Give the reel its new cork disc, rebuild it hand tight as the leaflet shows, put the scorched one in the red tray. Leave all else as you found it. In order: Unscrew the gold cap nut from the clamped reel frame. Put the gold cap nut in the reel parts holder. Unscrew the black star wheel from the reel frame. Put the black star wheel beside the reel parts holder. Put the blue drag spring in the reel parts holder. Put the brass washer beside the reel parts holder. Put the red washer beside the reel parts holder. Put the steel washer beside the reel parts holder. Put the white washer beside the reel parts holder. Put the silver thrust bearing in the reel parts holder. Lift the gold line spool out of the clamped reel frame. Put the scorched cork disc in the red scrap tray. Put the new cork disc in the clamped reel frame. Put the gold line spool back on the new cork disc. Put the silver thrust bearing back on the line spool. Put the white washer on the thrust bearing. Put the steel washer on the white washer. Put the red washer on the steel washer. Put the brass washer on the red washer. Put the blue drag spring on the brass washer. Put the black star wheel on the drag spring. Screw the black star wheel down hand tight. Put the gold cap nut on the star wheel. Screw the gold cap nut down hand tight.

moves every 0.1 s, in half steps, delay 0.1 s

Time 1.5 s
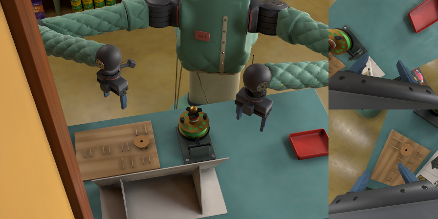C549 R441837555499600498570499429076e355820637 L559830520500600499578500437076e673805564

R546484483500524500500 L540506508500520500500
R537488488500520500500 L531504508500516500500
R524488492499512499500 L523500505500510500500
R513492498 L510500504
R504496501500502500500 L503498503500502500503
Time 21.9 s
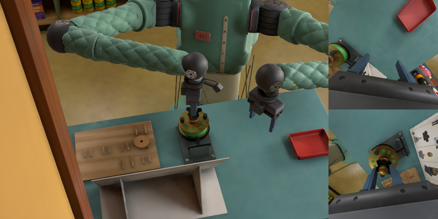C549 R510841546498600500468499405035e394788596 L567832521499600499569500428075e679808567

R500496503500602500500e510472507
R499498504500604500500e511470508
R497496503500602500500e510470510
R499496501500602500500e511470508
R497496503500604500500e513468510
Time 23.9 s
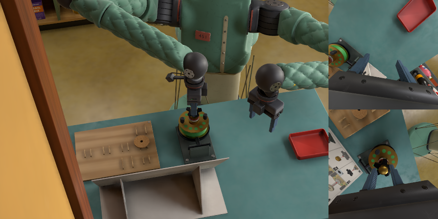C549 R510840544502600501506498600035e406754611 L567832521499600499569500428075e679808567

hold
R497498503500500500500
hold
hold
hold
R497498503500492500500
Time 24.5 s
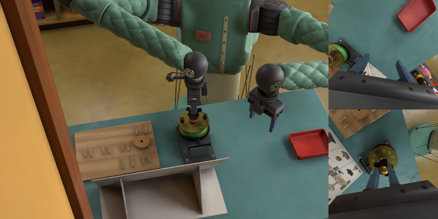C549 R510840545502600501506499600024e406754612 L567832521499600499569500428075e679808567

R497498503500484500500
R499498501500470500500
R499498501500454500500
R499498501500436500500
R499498501500420500500e485544472
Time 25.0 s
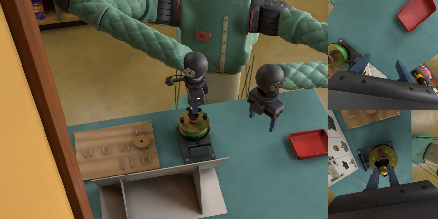C549 R510840545501600501469499595024e403759609 L567832521499600499569500428075e678808567

R499498501501410499500e485546472
R499498501500404500500e484550471
R499498501500402500500e485552469
R499498501500400500500e487552471
R499498504500400500500e487550473
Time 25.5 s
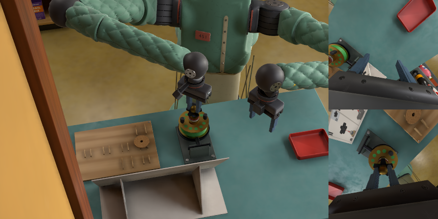C549 R511840545499600502406498534024e399771603 L567832521499600499569500428075e679808567

R499498504501402499500e490548476
R499496504501402499500e491548475
R500496503499404499500e492546476
R500496503499400499500e492546476
R500496503501402499500e495546476
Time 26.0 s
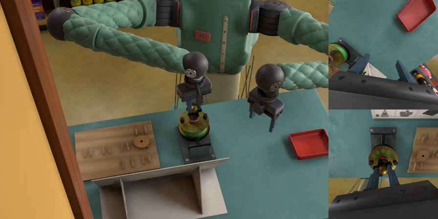C549 R511840546498600501416499445024e396781599 L567832521499600499569500428075e679808567

R499496501501400499500e497546477
R499496501500402500500e495544479
R499496501500402500500e497542480
R499496501501402499500e498540482
R500496503501400499500e498542482
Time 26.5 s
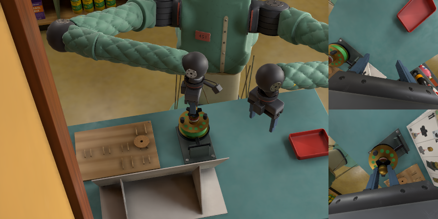C549 R510840546497600500495499400024e394791595 L567832521499600499569500428075e679809567

R500496503499400499500e500542480
R500496503499402499500e501540482
R500496503500402500500e501538482
R500496503500402500500e502538483
R499496504501402499500e502538483
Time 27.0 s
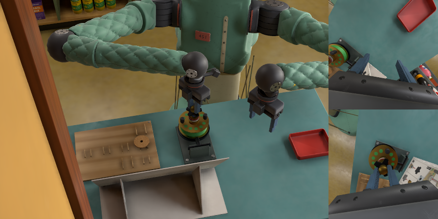C549 R509840546499600498578499438024e394799591 L567832521499600499569500428075e679808567

R499496504501402499500e504538484
R499494504500402500500e504536484
R499494504500402500500e505536483
R499496504500402500500e505536486
R499496504500406500500e505534486
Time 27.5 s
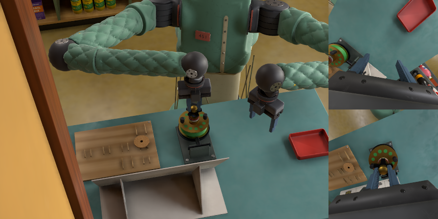C549 R509840545501600498597499526024e394807589 L567832521499600499569500428075e679808567

R497496503500412500500e507532487
R497496503500430500500e504526490
R497496503500444500500e505524491
R497496503500464500500e504516493
R497496503500478500500
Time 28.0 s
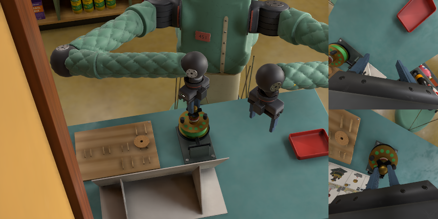C549 R509840545502600499563499578024e394813587 L567831521499600499569500428075e679809567

R497496503500490500500
hold
hold
R497494503
hold
R497492503
hold
R499490504
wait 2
R497494503
R497496503500500500514
R497496503500500500511
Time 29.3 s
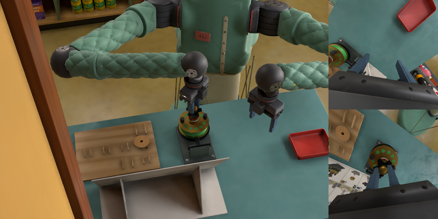C549 R509840545502600499560499580024e394813587 L567831521499600499569500428075e679808567

R497498503501502501500
R499498504501508501500
R500500503500518500500
R499500501500534500500
R499498501500552500500
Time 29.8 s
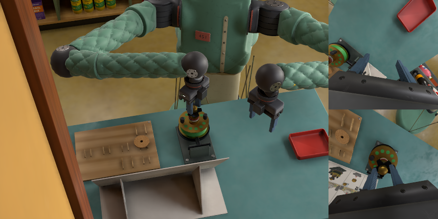C549 R509840545502600499571499570035e394812587 L567832521499600499569500428075e679809567

R499496501499572499500e499484504
R499496501499588499500e499478507
R499496504500598500500e500478506
R500496503500602500500e502480504
R499496501499602499500e502478507
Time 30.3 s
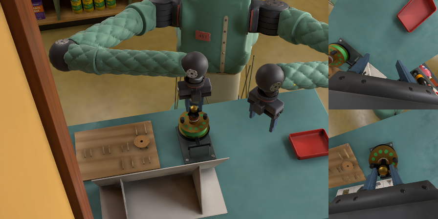C549 R509840546500600498600500494035e394805589 L567831521499600499569500428075e679808567

R497498503500604500500e500478508
R499496501500604500500e502478507
R500496503499604499500e503476506
R500496503499604499500e502476507
R497496503500606500500e504474507
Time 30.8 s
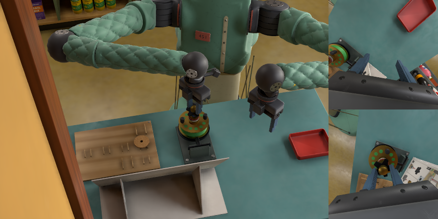C549 R510840546498600498548499412035e394796593 L567831521499600499569500428075e679808567

R499498501500602500500e504476507
R499496501500604500500e506474508
R499498504500606500500e506472508
R499498504499604499500e506472508
R499496501499604499500e507470507
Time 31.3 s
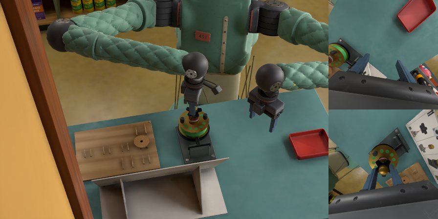C549 R511840546498600500453499412035e395786597 L567831521499600499569500428075e679808567

R499496501500602500500e510472507
R499496501500604500500e511470508
R497496503500604500500e512470511
R497496503500606500500e513468510
R497498503499602501500e514468508
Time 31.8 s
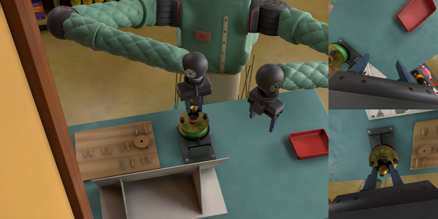C549 R511840545499600502400499501035e397776601 L567832521499600499569500428075e679808567

R497496503499602501500e516466510
R497496503500604500500e517466511
R499498501500606500500e519464512
R500498503500602500500e521464512
R499496501500600500500e521462512
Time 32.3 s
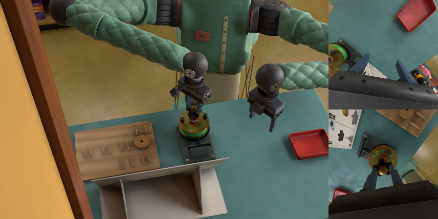C549 R510840545501600502438499579035e401764607 L567832521499600499569500428075e679809567

R497496503500594500500
R497496503499578501500
R499498501500560500500
R499496501499540499500
R497498503500524500500
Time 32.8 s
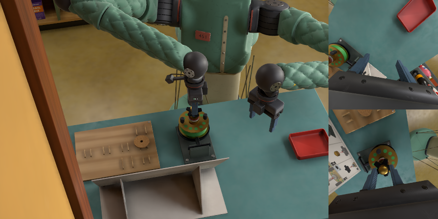C549 R510840544502600501500499600035e405756611 L567832521499600499569500428075e679808567

R500496503500512500500
hold
hold
R497498503500500500465
hold
hold
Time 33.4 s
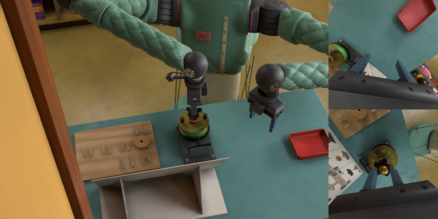C549 R510840545502600501506499600025e406755611 L567832521499600499569500428075e679808567

hold
hold
hold
R499498501500492500500
R500498503500482500500
R500498503499470499500
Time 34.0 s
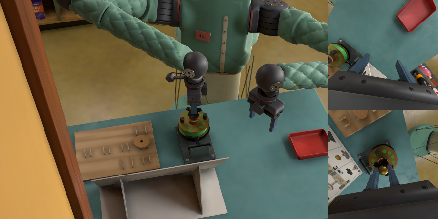C549 R510840545502600501496499600024e405756611 L567832521499600499569500428075e679808567

R499498504499454499500
R499498504500436500500e490534476
R499498504500420500500e488540475
R500498503500408500500e485548472
R500498503500404500500e485552469
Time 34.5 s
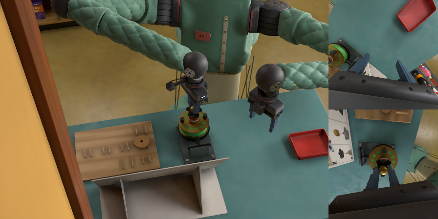C549 R510840545500600502439499579024e401764607 L567832521499600499569500428075e679809567

R500496503501402499500e485552469
R500496503501400499500e487552471
R500496503500400500500e488550472
R500496503499404499500e490548473
R500496503501402499500e491548475
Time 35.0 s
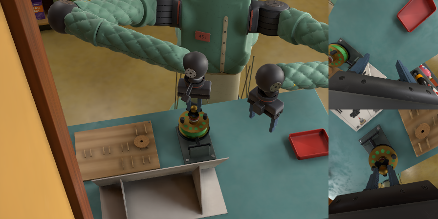C549 R511840545498600502401499489024e397775601 L567831521499600499569500428075e679808567

R497496503501402499500e492546476
R499496501499402499500e492548476
R499496501499400499500e494546477
R499496501501402499500e495544479
R497496503500402500500e498544479
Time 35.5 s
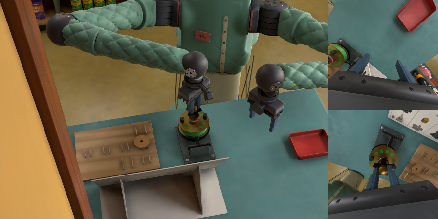C549 R510840546497600501443499418024e395786597 L567832521499600499569500428075e679808567

R500496503500400500500e498544479
R500496503501402499500e500542480
R500496503501402499500e500540480
R499496501500400500500e500542480
R499496501500402500500e501540482
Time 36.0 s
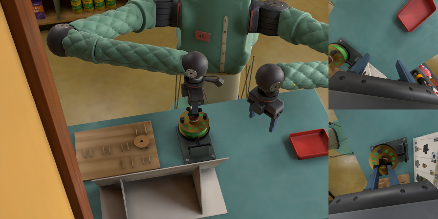C549 R510840546498600498542499409024e394795593 L567832521499600499569500428075e679808567

R499496501500402500500e502540483
R499496501500404500500e502538483
R500496503501402499500e502536483
R500496503501400499500e504536484
R500496503500402500500e504536484
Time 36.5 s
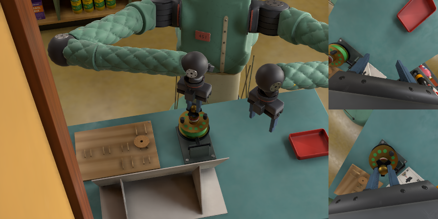C549 R509840546500600498598499480024e394803590 L567832521499600499569500428075e679809567

R500496503500402500500e504536484
R500496503500402500500e503534486
R500494503500406500500e504534487
R500494503500414500500e504532487
R500492503500428500500e504526490
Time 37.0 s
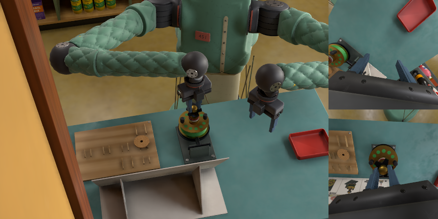C549 R509840545501600499582499557024e394811587 L567832521499600499569500428075e679809567

R500492503500446500500e503520491
R499492504499464499500e503516494
R497492503499480499500
R497492503500490500500
hold
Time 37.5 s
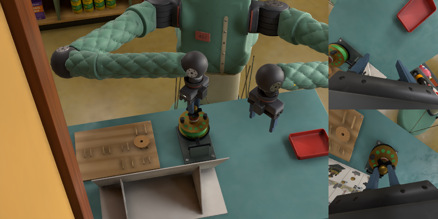C549 R509840545502600499561499579024e395813587 L567832521499600499569500428075e679809567

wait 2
R497494503500500500515
R497496503500500500511
R497498503
R497498503500508500500
R500500503500518500500
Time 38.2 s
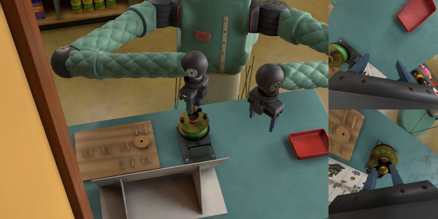C549 R509840545502600499564499577035e394813587 L567832521499600499569500428075e679809567

R500500503500534500500
R499498501500552500500
R499496501500572500500e499484504
R500496503500588500500e499478507
R500496503499596499500e499480507
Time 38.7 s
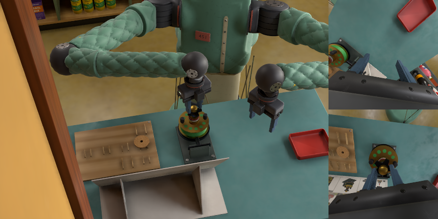C549 R509840546501600498597500523035e394808588 L567832521499600499569500428075e679809567

R497496503499602499500e499480507
R497496503500604500500e499478507
R497498503500602500500e500478506
R499498501500604500500e500478506
R500496503499606499500e502476507
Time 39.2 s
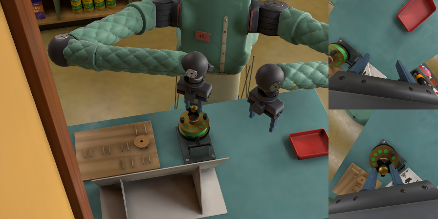C549 R509840546499600498579500439035e394800591 L567831521499600499569500428075e679808567

R500498503499604499500e503478508
R499496504500606500500e504474507
R499496504500604500500e504474507
R500496503499602499500e504474507
R499498501500602500500e507476507
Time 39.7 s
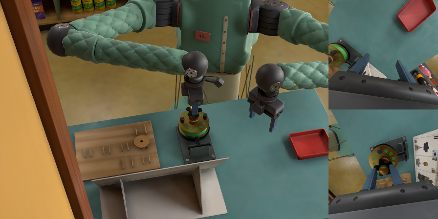C549 R510840547498600499491499400035e394791595 L567832521499600499569500428075e679808567

R499496501500602500500e507472507
R499498501500604500500e509472508
R499498501500606500500e509470508
R499498501500606500500e509472508
R499496501497604500500e510468510
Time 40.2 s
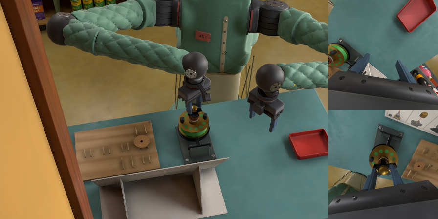C549 R511840546498600502411499454035e396781599 L567832521499600499569500428075e679808567

R497496503499602501500e513468510
R497496503500602500500e514468508
R499496501500606500500e516466510
R499496501500604500500e517466511
R499496501500604500500e519464512
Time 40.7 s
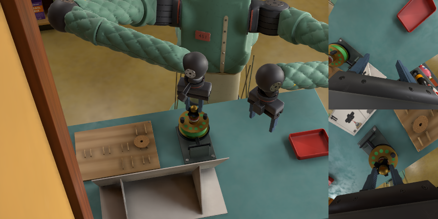C549 R511840545500600503413499549035e399770604 L567832521499600499569500428075e679809567

R499496504500602500500
R497496503499600501500
R497498503499594501500
R499498501499578499500e520470508
R500498503499560499500
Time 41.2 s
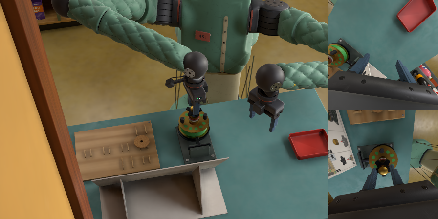C549 R510840544502600501484499599035e404759609 L567832521499600499569500428075e679808567

R499496504500542500500
R497496503500524500500
R497498500500510500500
hold
hold
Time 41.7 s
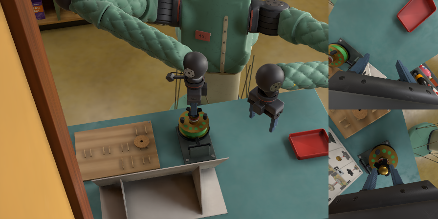C549 R509840544502600501506499600035e405755611 L567832521499600499569500428075e679808567

R499496504500500500465
hold
hold
hold
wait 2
R500496503500492500500
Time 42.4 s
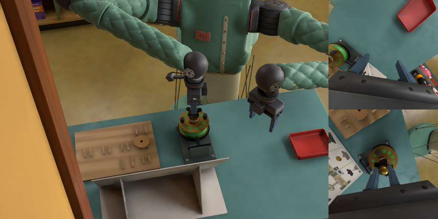C549 R510840545502600501506499600025e405755611 L567832521499600499569500428075e679808567

R500496503500484500500
R500496503499470499500
R500496503499454499500
R499496501500436500500
R499496501501420499500e487544473
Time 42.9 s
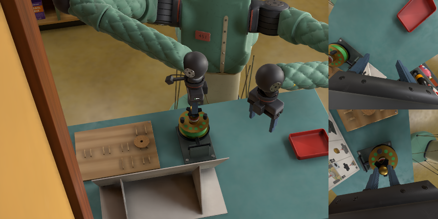C549 R510840544501600502471499596025e403761608 L567832521499600499569500428075e679808567

R500496503501408499500e485548472
R500496503500404500500e485552469
R500496503500400500500e485552469
R500496503501402499500e488550472
R500496503501402499500e488548475
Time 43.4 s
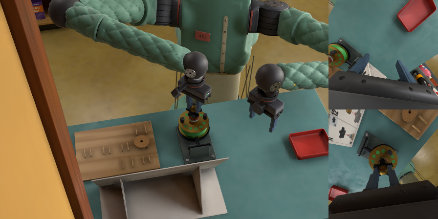C549 R511840545499600502410499544025e398772603 L567832521499600499569500428075e679808567

R499496504499400499500e490550473
R499496504499402499500e491548475
R499496504501402499500e492546476
R499496504501402499500e494546477
R497496503500402500500e497546477
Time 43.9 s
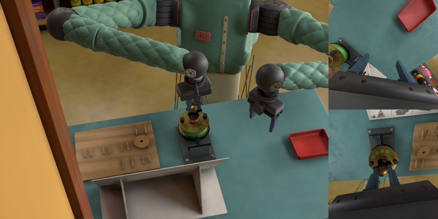C549 R511840546498600501412499452025e395782598 L567832521499600499569500428075e679808567

R497496503500404500500e497546477
R497496503501402499500e498544479
R497496503500400500500e500542480
R496496504500402500500e500542480
R496496504500402500500e500540480
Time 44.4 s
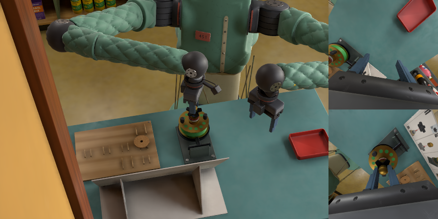C549 R510840546498600499486499401025e394792595 L567832521499600499569500428075e679808567

R497496503500400500500e502538480
R497496503501400501500e504540482
R497496503500402500500e504540482
R497496503500400500500e504538482
R497496503500400500500e505536483
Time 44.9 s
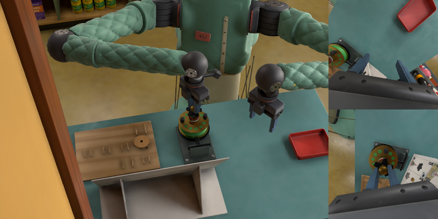C549 R509840546500600498572499430025e393801591 L567831521499600499569500428075e679808567

R497496503500402500500e505536483
R497496503500402500500e507534484
R497494503500404500500e507532484
R497494503500402500500e507534484
R497494503500406500500e508532486
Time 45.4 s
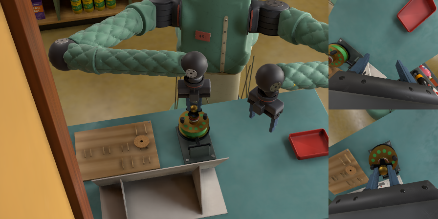C549 R509840545502600498598499517025e394809588 L567832521499600499569500428075e679808567

R497492503499416501500e507528487
R497492503500428500500e505526489
R497492503500446500500e505518491
R497492503500464500500
R497492503500478500500
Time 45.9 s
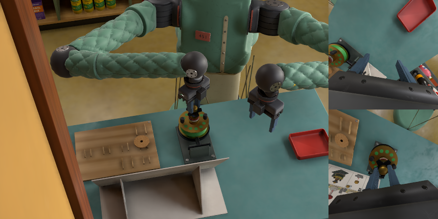C549 R509840545502600500564499577025e394813587 L567832521499600499569500428075e679808567

R499492504499490501500
hold
R499492504500500500500
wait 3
R499494504500502500514
R500496503500502500510
hold
R499496501500508500500
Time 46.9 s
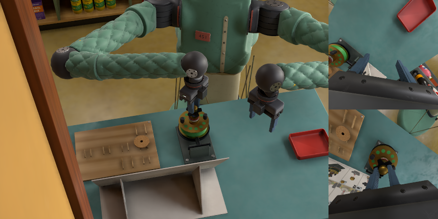C549 R509840545502600500561499580025e395814586 L567832521499600499569500428075e679808567

R499496501500518500500
R499496504500536500500
R499496504500554500500
R499498501500572500500e499486504
R499498501500586500500e499478507
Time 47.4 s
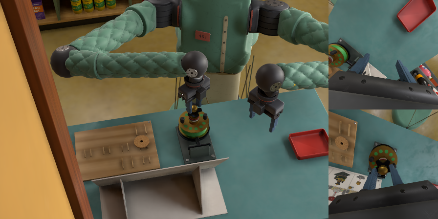C549 R509840545502600499587499549035e394811587 L567832521499600499569500428075e679808567

R499496501500598500500e499478507
R497498503500602500500e500480506
R497498503500604500500e499478507
R499498501499602499500e500478506
R499496501499604499500e502478507
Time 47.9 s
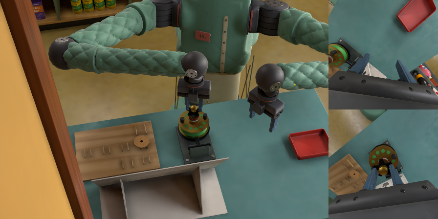C549 R509840546500600498589499455035e394802590 L567832521499600499569500428075e679808567

R499496501500604500500e504478507
R499498501500606500500e506476506
R500496503500604500500e504474507
R499496504500602500500e504474507
R497496503500604500500e504476507
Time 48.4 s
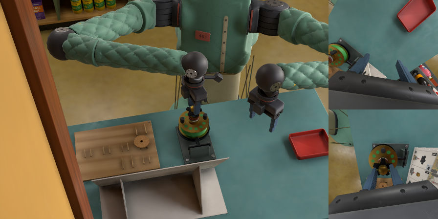C549 R510840546498600499511500401035e394794594 L567832521499600499569500428075e679809567

R499496501500604500500e504474507
R500498503497604500500e507474507
R500496503499606501500e509472508
R499496504500604500500e509470508
R497496503500602500500e507470510
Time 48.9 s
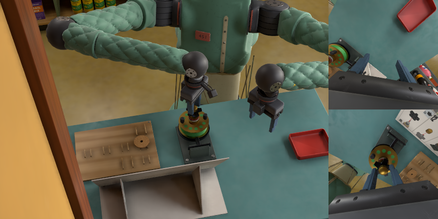C549 R511840546498600501423499437035e395784598 L567832521499600499569500428075e679809567

R499496501499604499500e510468510
R499496501500604500500e513470510
R497496503500604500500e513468510
R497498503500604500500e514466511
R497496503500604500500
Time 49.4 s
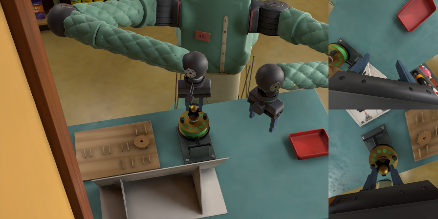C549 R511840545500600503402499521035e398773603 L567832521499600499569500428075e679808567

R499496501499602501500
R500496503499604501500e521462512
R500498503500600500500e521460512
R497496503500594500500e520464511
R496496502500580500500e520472508
